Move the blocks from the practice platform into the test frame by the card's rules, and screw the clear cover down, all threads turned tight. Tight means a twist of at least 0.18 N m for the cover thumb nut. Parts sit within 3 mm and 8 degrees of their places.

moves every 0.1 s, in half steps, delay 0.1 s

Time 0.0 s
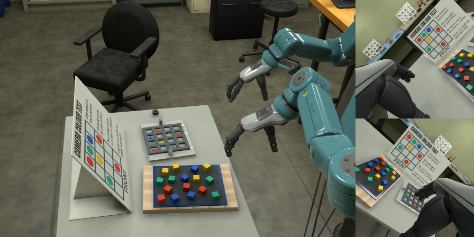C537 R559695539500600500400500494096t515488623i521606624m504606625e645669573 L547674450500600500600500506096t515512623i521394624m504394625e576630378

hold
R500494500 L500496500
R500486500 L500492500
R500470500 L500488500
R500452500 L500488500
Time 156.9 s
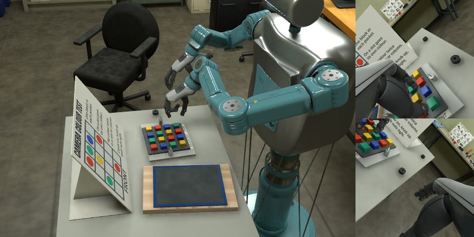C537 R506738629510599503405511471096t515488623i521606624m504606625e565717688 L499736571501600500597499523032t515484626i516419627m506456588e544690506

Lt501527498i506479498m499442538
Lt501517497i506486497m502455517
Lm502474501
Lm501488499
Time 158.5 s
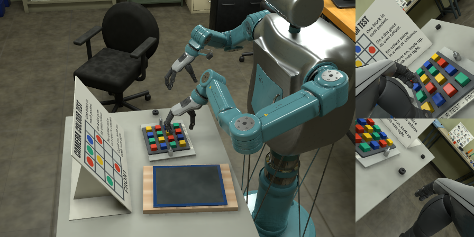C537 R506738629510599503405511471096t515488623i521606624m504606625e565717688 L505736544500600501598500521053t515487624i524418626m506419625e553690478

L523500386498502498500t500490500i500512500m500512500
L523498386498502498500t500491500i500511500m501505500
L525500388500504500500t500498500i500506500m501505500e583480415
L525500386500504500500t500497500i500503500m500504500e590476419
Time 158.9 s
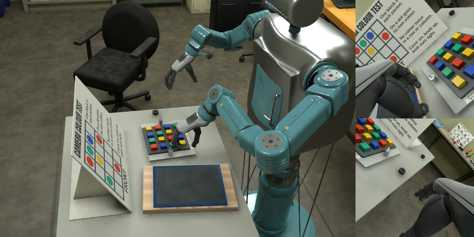C537 R506738629510599503405511471096t515488623i521606624m504606625e565717688 L510736519500600500598500518031t515476624i524431626m507429625e569688459

L523500386t500499500m500501500e595476429
L523500386500502498500t500494499i500504499m500502499
L523500386500504500500t499500500i500501500m500501500
L523500386t500496499i500502499m500503499
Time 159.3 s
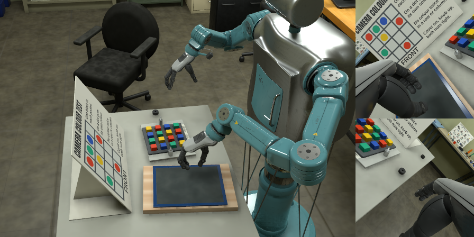C537 R506738629510599503405511471096t515488623i521606624m504606625e565717688 L515736495500600500599500516025t515473624i524434625m507433625e590683445

L523498386500502500500t500500501i500499500m500500501
L523498386500502500500m500499500
L525500388500504500500t500501500
L525500388
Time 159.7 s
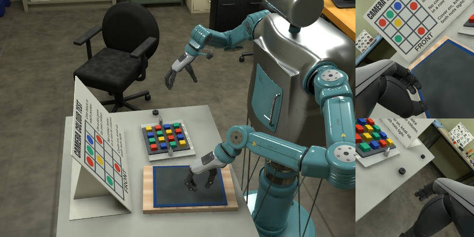C537 R506738629510599503405511471096t515488623i521606624m504606625e565717688 L520736471500600500599500514025t515473625i524433625m507433625e609679440

L523500386500502500500
L523500386500504500500
L523500386
L523500386500502500500
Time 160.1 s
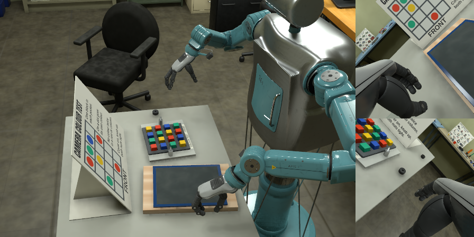C537 R506738629510599503405511471096t515488623i521606624m504606625e565717688 L525736447500600500599500511026t515474624i524433625m507432625e620675440

L523500386498502500500
L523500386498504500500
L525500386
L523500388500504500500
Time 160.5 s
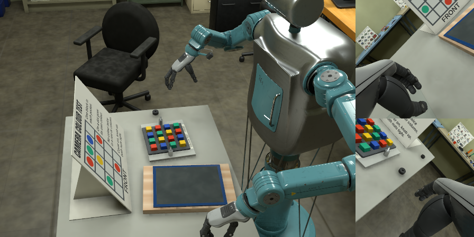C537 R506738629510599503405511471096t515488623i521606624m504606625e565717688 L530736423500600500600500510026t515474624i524433625m507432625e623675440

L522500391e477500498
L521506399
L516516418
L514532443
